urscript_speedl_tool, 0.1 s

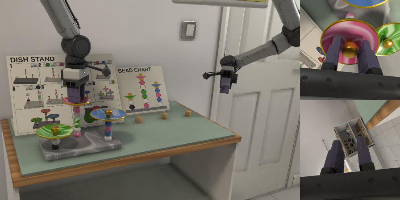R 352 334 1341, -26 44 -86, 13 90 42, 26. L -231 310 1005, 0 100 0, -17 0 -99, 33. Base. Camera 1304, 2 29 96, 100 -5 0

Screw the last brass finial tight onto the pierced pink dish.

speedl(in_tool([0.000, 0.000, 0.000, 0.00, 0.00, 0.00]), a=5) # right
rq_move(186) # right
speedl(in_tool([0.002, 0.002, -0.005, 0.00, 0.00, -1.49]), a=5) # left
rq_move(167) # left
set_base([0.000, 0.000, 0.00])
